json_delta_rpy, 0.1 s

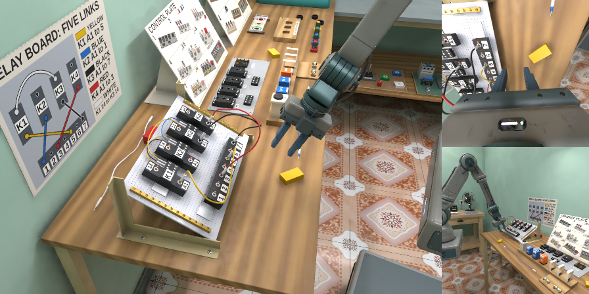R 504 124 110, 39 23 -89, -87 -23 -43, 36. Base. Camera 298 831 708, 36 -68 -64, -88 -47 -1

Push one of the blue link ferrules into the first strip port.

{"arm": {"position": {"x": -0.3, "y": -14.4, "z": -3.5}, "rotation": {"roll": 4.4, "pitch": 2.1, "yaw": -0.9}}}
